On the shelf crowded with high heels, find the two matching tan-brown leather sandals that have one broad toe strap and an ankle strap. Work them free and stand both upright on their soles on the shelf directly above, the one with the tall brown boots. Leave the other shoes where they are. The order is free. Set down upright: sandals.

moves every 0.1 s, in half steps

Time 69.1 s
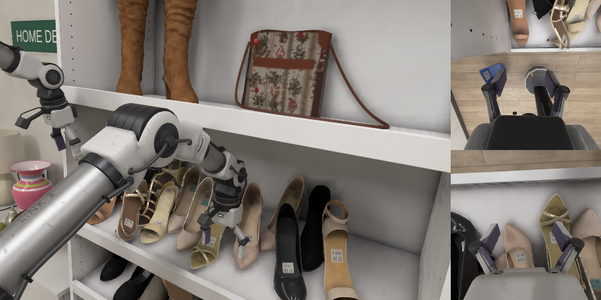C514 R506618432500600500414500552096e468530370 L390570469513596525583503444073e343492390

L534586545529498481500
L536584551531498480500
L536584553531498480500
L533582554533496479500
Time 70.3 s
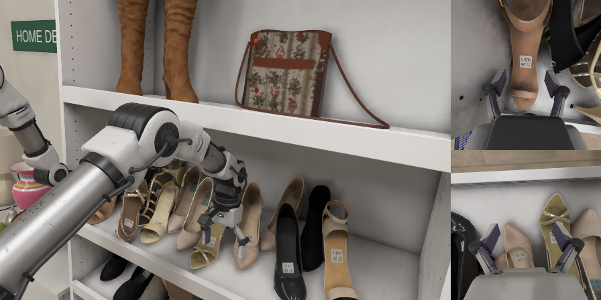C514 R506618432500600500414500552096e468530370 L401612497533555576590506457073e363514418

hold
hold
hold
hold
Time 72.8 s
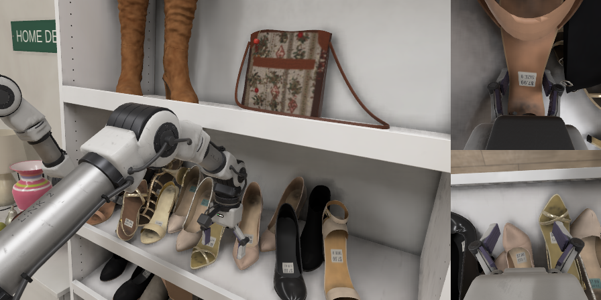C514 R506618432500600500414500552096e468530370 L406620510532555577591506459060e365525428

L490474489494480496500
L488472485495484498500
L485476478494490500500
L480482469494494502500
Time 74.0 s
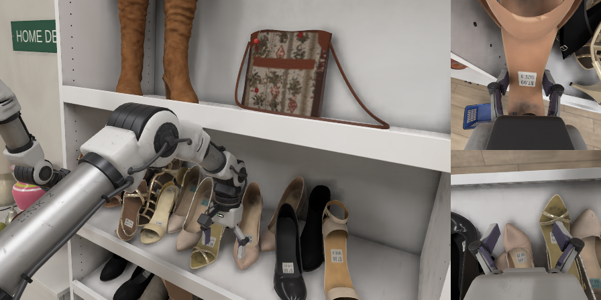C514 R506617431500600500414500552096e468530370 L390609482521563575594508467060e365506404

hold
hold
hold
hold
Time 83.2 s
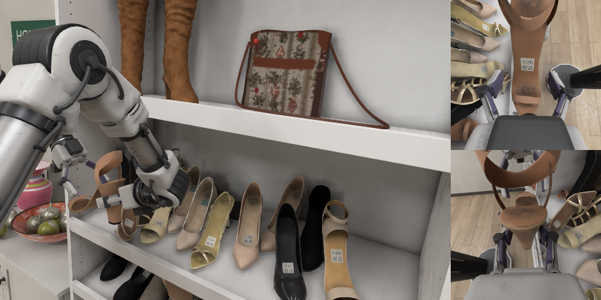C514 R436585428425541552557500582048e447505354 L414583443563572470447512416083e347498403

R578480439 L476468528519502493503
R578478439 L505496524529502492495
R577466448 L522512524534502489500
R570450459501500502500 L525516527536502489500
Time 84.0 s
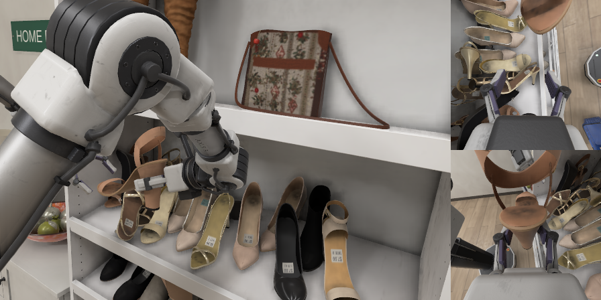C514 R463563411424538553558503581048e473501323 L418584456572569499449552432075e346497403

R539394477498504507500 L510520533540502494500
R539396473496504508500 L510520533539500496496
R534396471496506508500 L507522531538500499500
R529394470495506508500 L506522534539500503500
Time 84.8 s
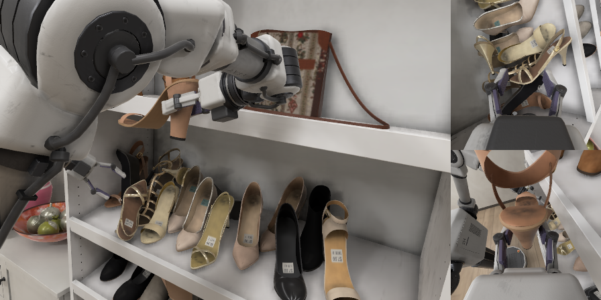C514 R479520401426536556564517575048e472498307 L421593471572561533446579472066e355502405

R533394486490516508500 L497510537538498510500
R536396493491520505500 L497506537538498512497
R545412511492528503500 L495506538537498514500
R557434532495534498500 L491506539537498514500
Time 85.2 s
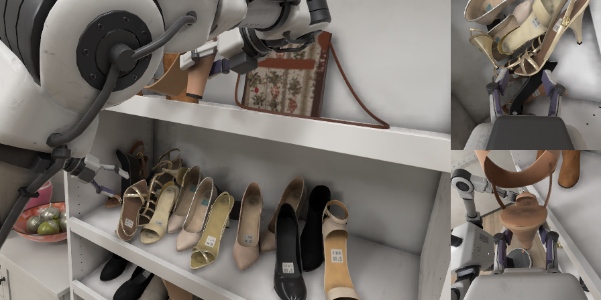C514 R488500400433539563574524563048e472498309 L421595479567556549439579493063e360505406

R567462556500534494500 L489504540535496515500
R572486576505532490500 L490502542536494517500
R573508582510528488500 L492500541537494519500
R568524582514524486500 L494496541537494519500
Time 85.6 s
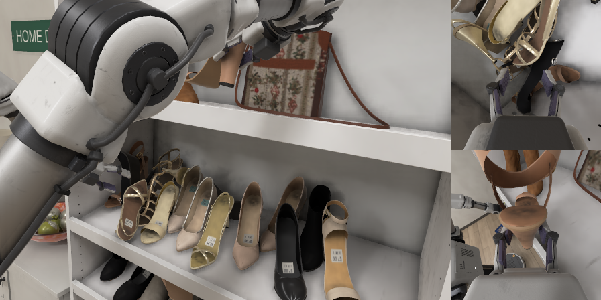C514 R503497414451541577587518546048e476503322 L420595488560549563431571510063e364508408

R555536574516516486500 L492494537535494519500
R541542566515510484500 L492492535533492520500
R525544557516506486500 L490492536533490520500
R513544548514502486500 L489492534530490519500
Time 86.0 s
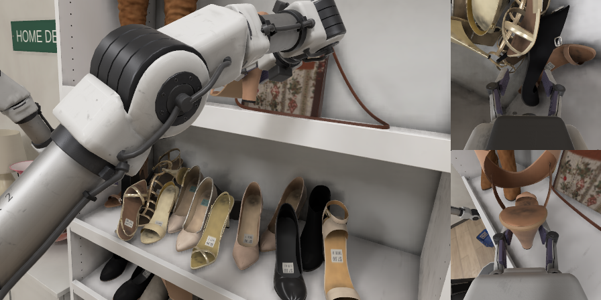C514 R514506428461537584591505540048e480508330 L419594496550541576421557522063e368511409

R504530528 L490494521519494512500
hold
L496498499
hold
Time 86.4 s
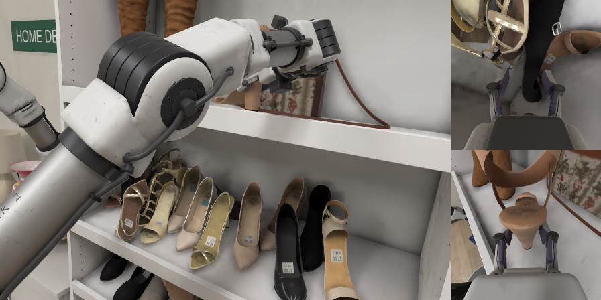C514 R515510432462536585592500540048e480509331 L419594499546537581417550524063e370512409

L497498497502500499500
R496498499
hold
hold
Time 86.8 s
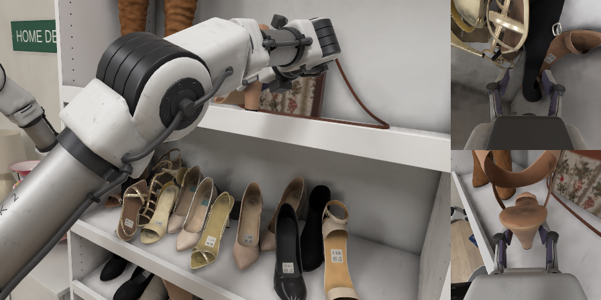C514 R515510432462536585592500540048e480509331 L419594499546536581417550525063e370513409

L496498499
R491496499 L494496500
hold
L496498499
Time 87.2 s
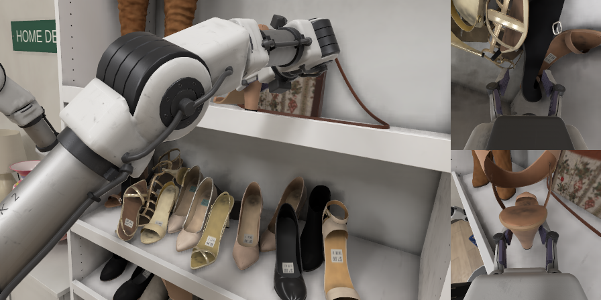C514 R515510432462536585592500540048e480509332 L418594499546536581417550525063e370513410

hold
hold
hold
R496508495
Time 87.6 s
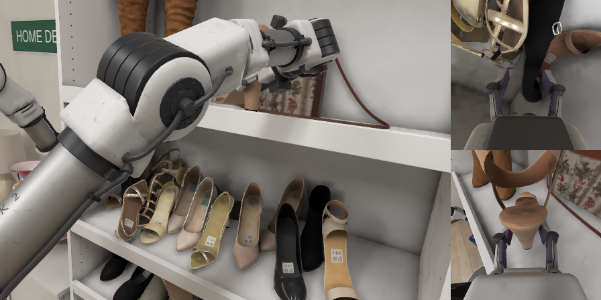C514 R515510432462536585592500540048e480509332 L419594499546536581417550525063e370513410

R495520493502500499500
R495526491
R495524491500498500529
R494516496
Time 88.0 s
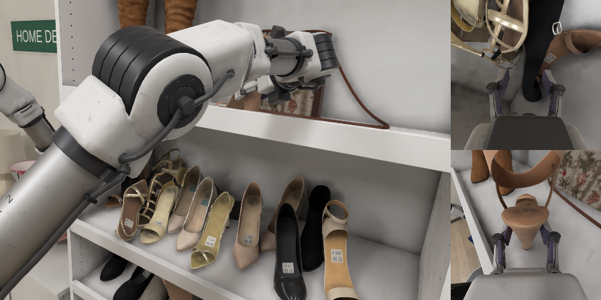C514 R515515431462535585591500541061e480508328 L418594499546536581417550525063e370513410

R495506498500500500500
hold
hold
hold
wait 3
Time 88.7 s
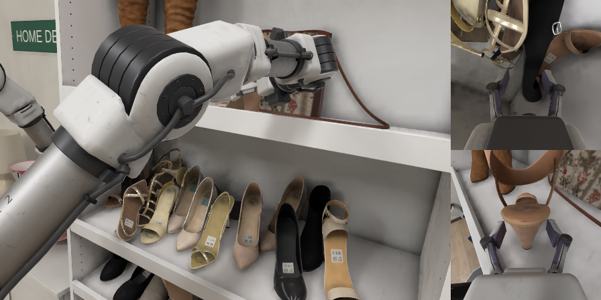C514 R515516431462535586591500540077e481508328 L418594499546536581417550525063e370513410

hold
R509482467
R519466436500498500500
R512464417501494502500
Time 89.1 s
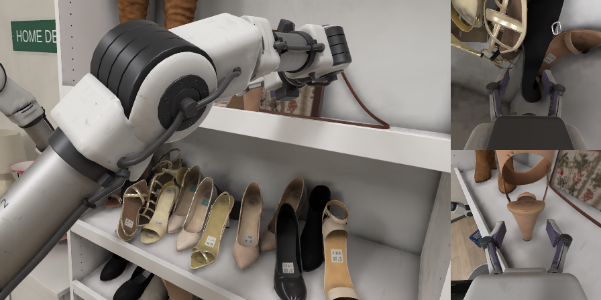C514 R518512423461535585591500541077e482507324 L418594499546536581417550525063e370513410

R492476415502488506500
R462490425505478509500
R434500441509470512500
R415498465509466514500
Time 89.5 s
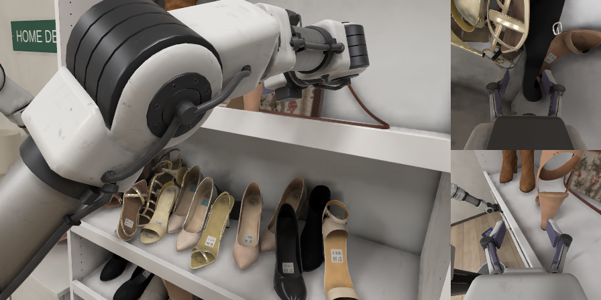C514 R510510409446527580583504555077e483505311 L419594499546536581417550525063e370513410

R406492483512464515500
R404486501516464513500
R405488509517466513500
R398496507520468514500
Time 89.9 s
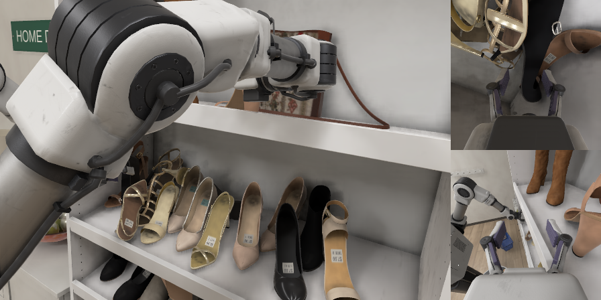C514 R491508409427513567568504574077e479503312 L418594499546536581417550525063e370513410

R395510498520470514500
R400532488516478509500
R409554484512486504500
R426576489504496499500
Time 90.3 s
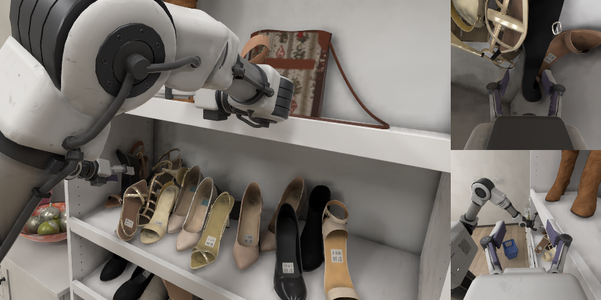C514 R474514408419503558558499582077e474499311 L418594499546536581417550525063e370513410

R442592498495502493500
R455602510489504487500
R461606521486502484500
R462606531485498482500
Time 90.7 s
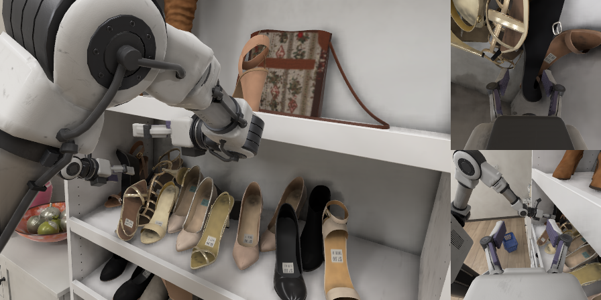C514 R463537410420513559559500581077e471498313 L419594499546536581417550525063e370513410

R462602535485496482500
R461600538487494483500
R460600536489494483500
R462600535489494483500
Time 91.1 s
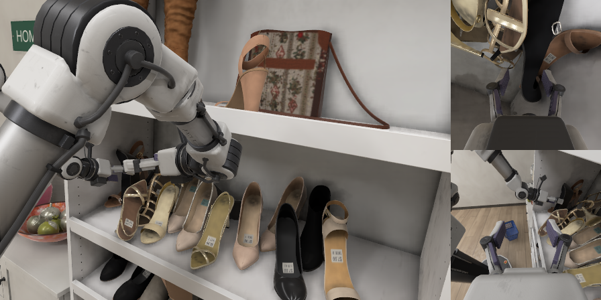C514 R456559418420527554556500583077e467500329 L418594499546536581417550525063e370513410

R464598535490494484500
R464596536490494484500
R466592534491494486500
R478560521495496491500
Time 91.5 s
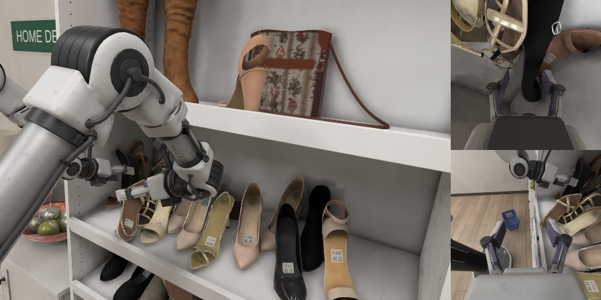C514 R449579426421538547552500586077e462505347 L418594499546536581417550525063e370513410

hold
hold
hold
hold
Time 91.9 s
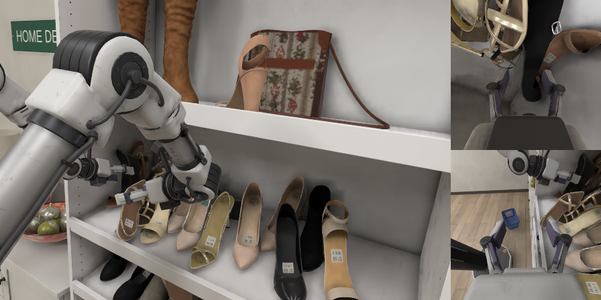C514 R449580426421539548552500586077e461506349 L418594499546536581417550525063e370513410

hold
R501500502
hold
hold
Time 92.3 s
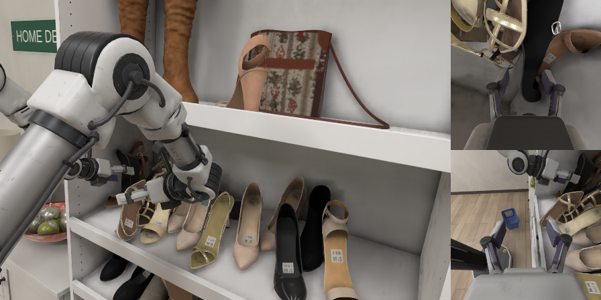C514 R449580427421539547552500586077e461506349 L418594499546536581417550525063e370513410

hold
L500508513497504499500
L503518531495508498500
L507524542495506498500
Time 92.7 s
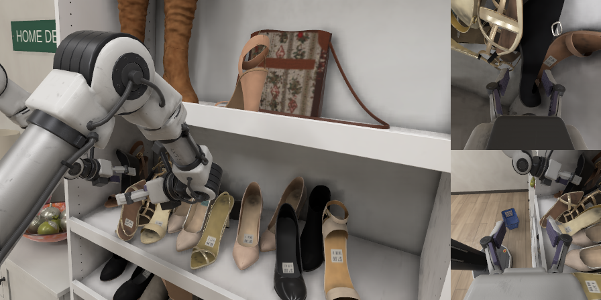C514 R449580426421539548552500586077e461506349 L419596503549538579418552526063e368515414

L513524542
R497498499 L519520535498502501500
L522514530
L514506516
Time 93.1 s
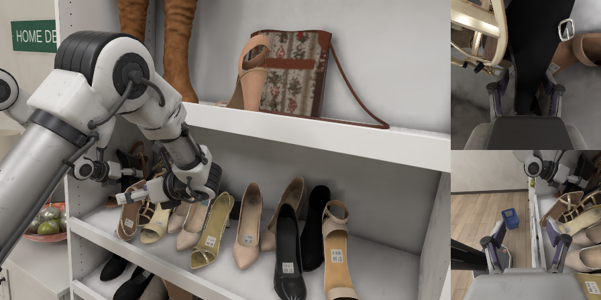C514 R449580426421539548552500586077e461506349 L423601511550539577419552526063e368521422

hold
hold
L497498499500500500460
L497498499500500500460
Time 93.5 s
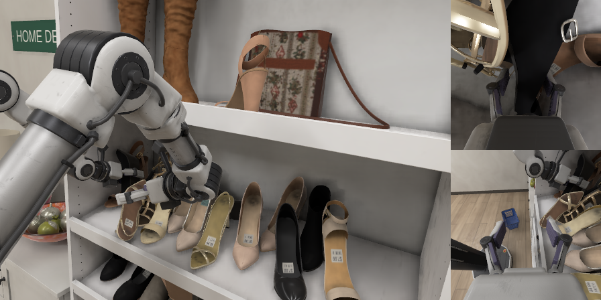C514 R449580426421539548552500586077e461506349 L424601512550539578419552526059e368521422

L497500499500500500460
L499498498501500497460
L498502501499500498490
L497502503500500500490
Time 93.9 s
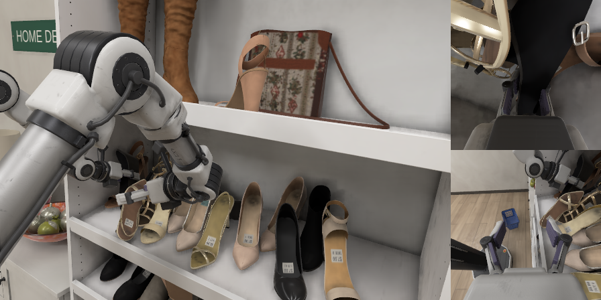C514 R449580426421539548552500586077e461506349 L424601511550538578419552527022e368522422

L497502503500500500490
L496502501500500500490
hold
hold
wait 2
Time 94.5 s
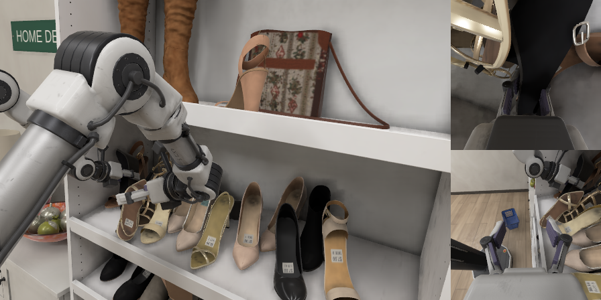C514 R449580426421539548552500586077e461506349 L424601511550538578419552526021e368522422

hold
L494488502502500506500
L491476503506500511500
L489464504512504515500
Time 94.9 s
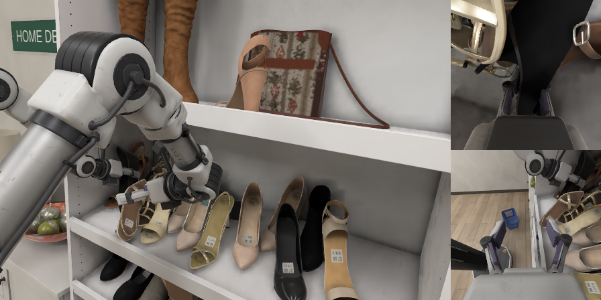C514 R449580426421539547552500586077e461506349 L423599512548539578417548528021e368520421

L489462504515506518500
L487462505515510522500
L488464507514512527500
L484470510508514529500
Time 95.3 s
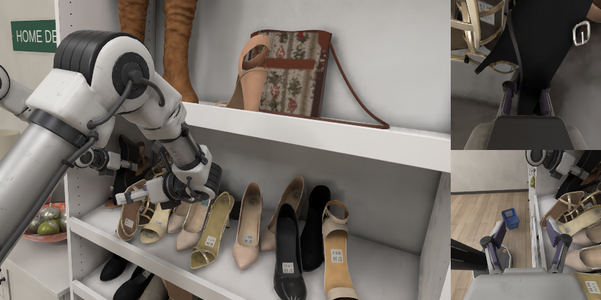C514 R449580426421539548552500586077e461506348 L421591514548539579412528539021e365517420

L482480509501514532500
L476500498493514532500
L469522484486514533500
L465546468481510530500
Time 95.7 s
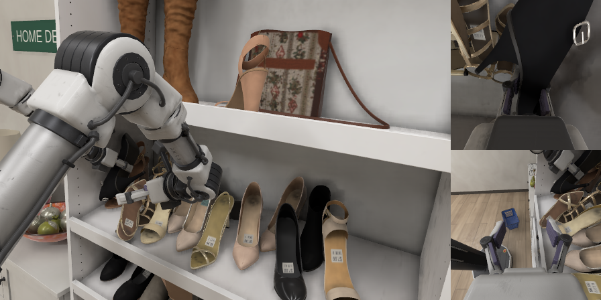C514 R449580426421539548552500586077e461506349 L417592514545553572412512546021e359514421

L461560457477508530500
L462564448472506529500
L464554447472502527500
L464540443471496526500
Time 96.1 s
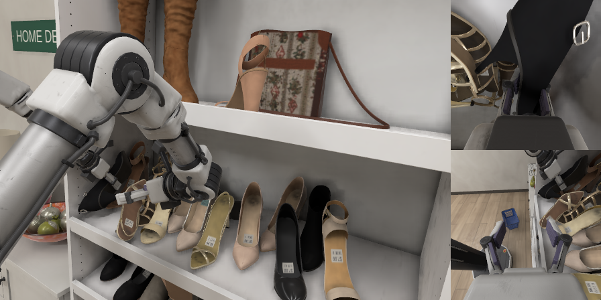C514 R449580426421539548552500586077e461506349 L409605504535573559413502549021e359513420

L465526438470492524500
L469516426469486520500
L473514416469480514500
L480508416470476507500
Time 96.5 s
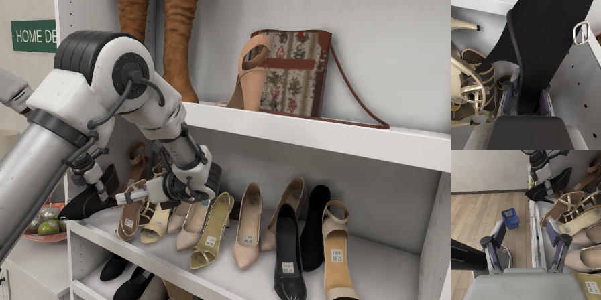C514 R449580426421539547552500586077e461506349 L402611488517589542408500538021e361510414

L486504422473474501500
L495500451483482500500
hold
hold
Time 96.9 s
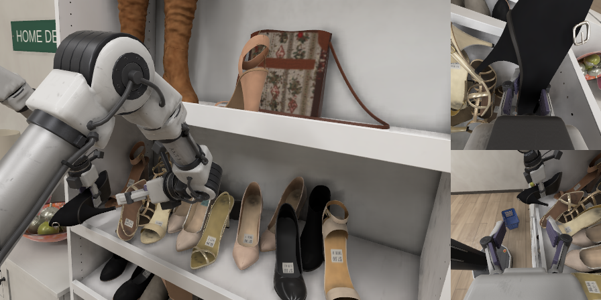C514 R449580426421539548552500586077e461506349 L401611480513593534404503529021e364508409

hold
hold
hold
hold
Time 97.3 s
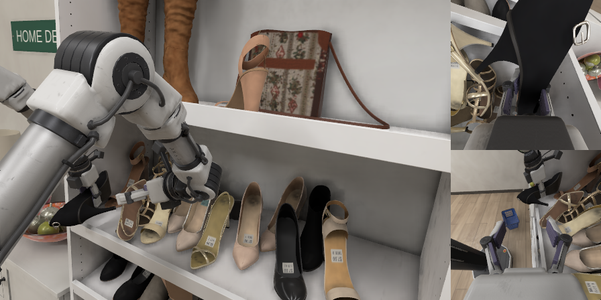C514 R449580426421539548552500586077e461506349 L401611480513593534404503528021e364508409

L500494494
hold
hold
hold
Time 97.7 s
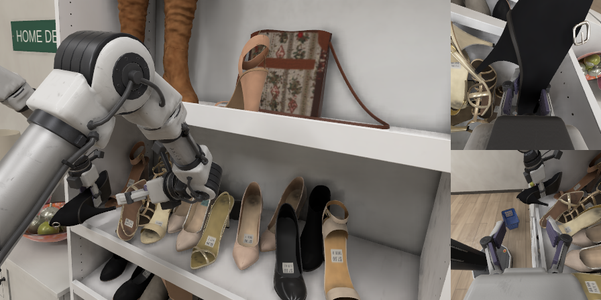C514 R449580426421539548552500586077e461506349 L401611479513593534404503528021e364508409

L493500470491488499500
L488504445482474496500
L487502430477468496500
L490496433477468496500
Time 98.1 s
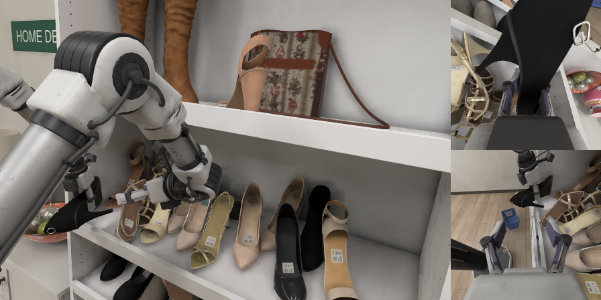C514 R449580426421539547552500586077e461506349 L400612469510596525401508510021e365507404

L494494436478466497500
L493494441478466497500
L493494447478466497500
L491494452480466499500
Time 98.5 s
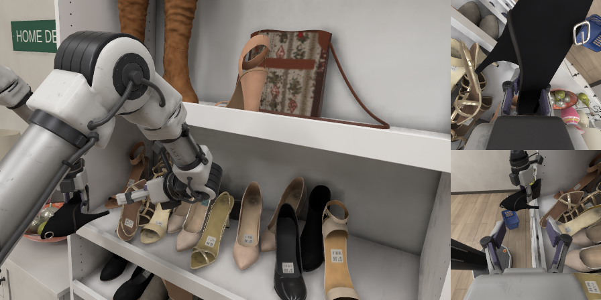C514 R449580426421539548552500586077e461506349 L399611458507599513402509485021e367505398

L486494461483464500500
L481496466486462503500
L477496479489462504500
L474498488492462507500
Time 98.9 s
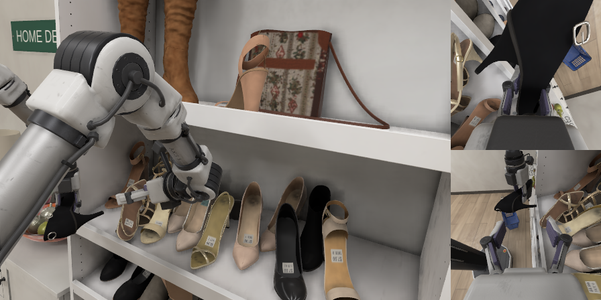C514 R449580426421539548552500586077e461506349 L395611452503600506409505458021e367504396

L473500497495462508500
L475502501497462510500
L475500503500462511500
L476500505500462511500
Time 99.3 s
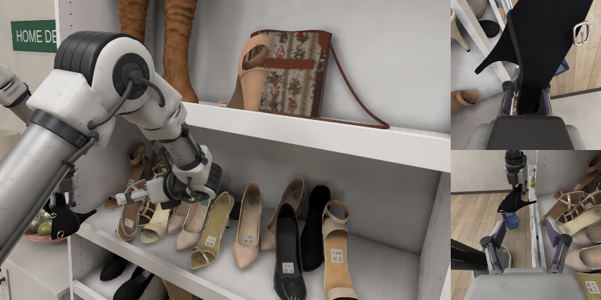C514 R449580426421539548552500586077e461506349 L390612453495600503425498434021e365504398

L479502506500462511500
L479502506500462511500
L481502507500462511500
L485502506500464511500
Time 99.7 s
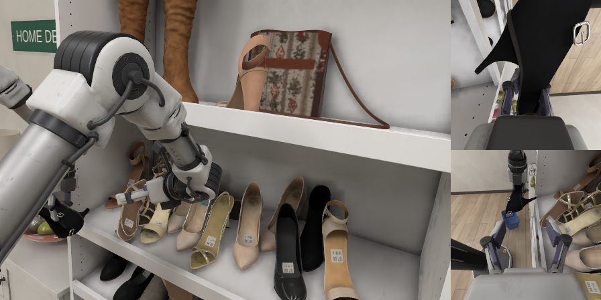C514 R449580426421539548552500586077e461506349 L386613455487599500446493416021e365505402

L489502504500462511500
L490502502499462509500
L490500502499462509500
L491500503500462511500
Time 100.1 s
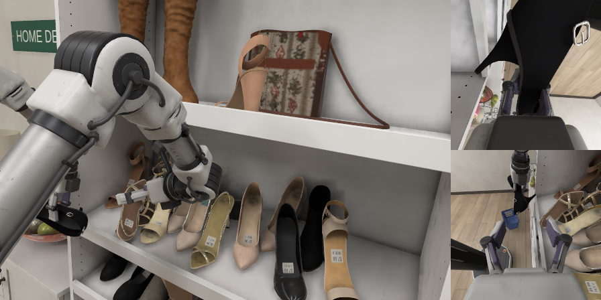C514 R449580426421539548552500586077e461506349 L384613456481598495472490405021e365507406

L493500505500464511500
L496500501499462509500
L499498503499462509500
L499498503499462509500
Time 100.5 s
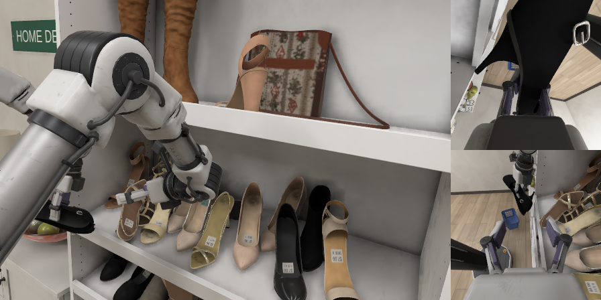C514 R449580426421539548552500586077e461506349 L384614457476596488501488401021e365510410

L501500504501464508500
L504500505503462508500
L507500506503462508500
L510500509502462506500
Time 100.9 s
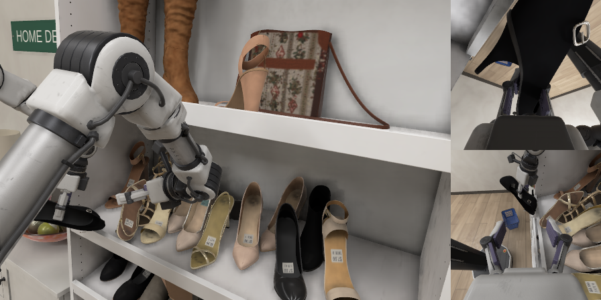C514 R449580426421539548552500586077e461506349 L385614459474595483529490405021e366513414

L513502512504462505500
L518506519505462502500
L525508527508464499500
L533512537511464494500
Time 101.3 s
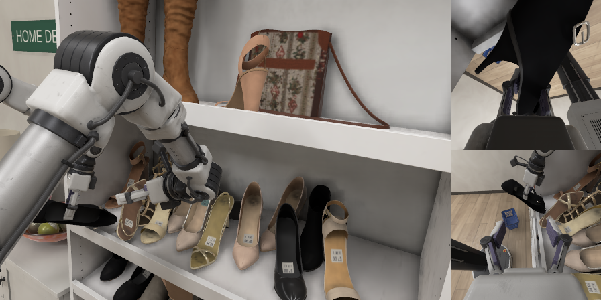C514 R449580426421539548552500586077e461506349 L390616464478596480554495416021e367517419

L536512551514466491500
L537510565516468486500
L537500572520472480500
L537490572522478479500
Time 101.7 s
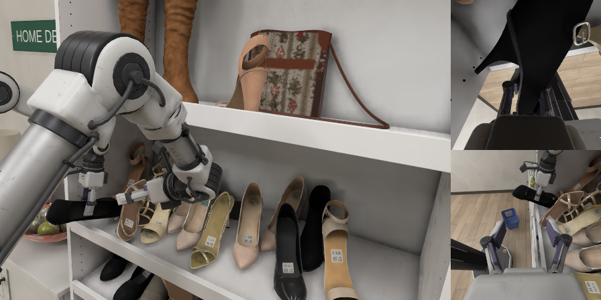C514 R449580426421539548552500586077e461506349 L398618478492599488571497430021e365523426

L523500545516488486500
L507518514
L501526497
L501522496502500499538
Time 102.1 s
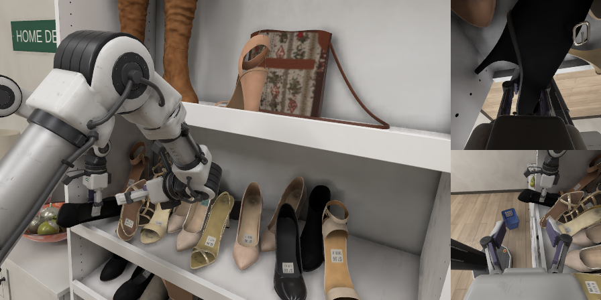C514 R449580426421539548552500586077e461506348 L401622482497600493573497432021e365525428

hold
hold
hold
hold
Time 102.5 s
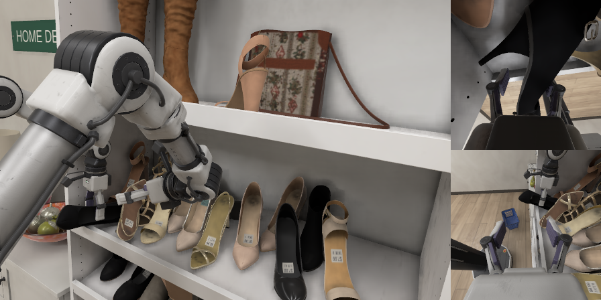C514 R449580426421539548552500586077e461506349 L401623482497600493574497432063e366526428

L497500499
hold
hold
hold
L496476489512500493500
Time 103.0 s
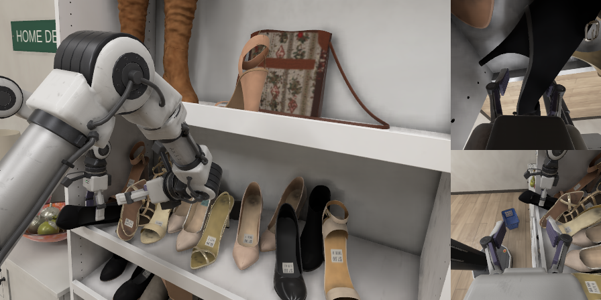C514 R449580426421539548552500586077e461506349 L401623482497600493573497432064e366526429

L494452479524500485500
L495436481529498481500
L500436494529498481500
L512442521530496478500
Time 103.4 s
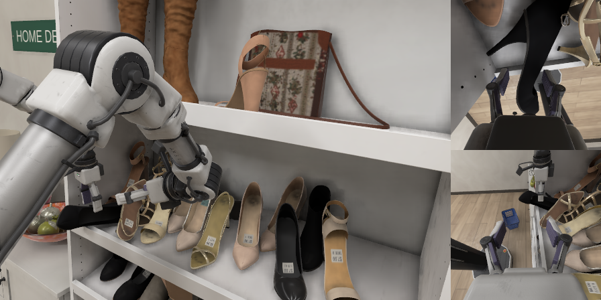C514 R449579426421539547552500586077e461506349 L400612479509599512574501433063e361512417

L521450546530494478503
L523462558530494478500
L522468560532494478490
L520468554534492477500
